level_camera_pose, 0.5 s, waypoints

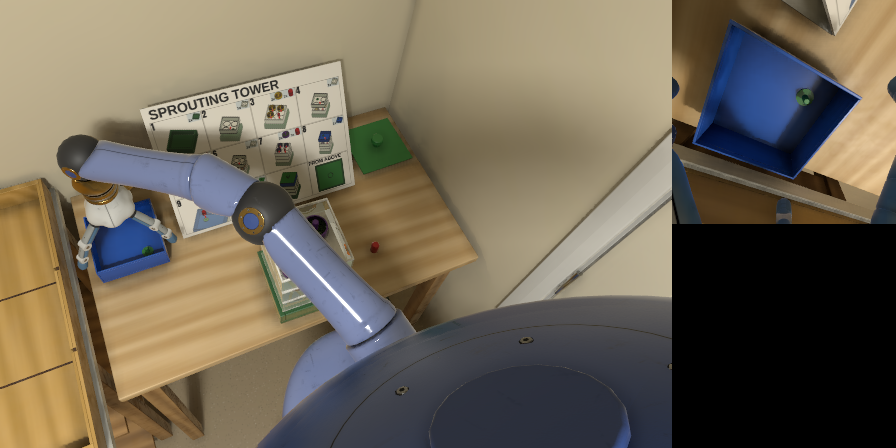R -351 967 513, 1 100 -1, 37 -1 -93, 142, tips 0 -100 135, 86 50 135, -86 50 135. Base. Camera 1047, 7 86 50, 100 -9 0
R412742378501600499537499407142t500500500i500500500m500500500 B500500500

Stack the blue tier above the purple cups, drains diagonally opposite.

R411744379500600500540500408142
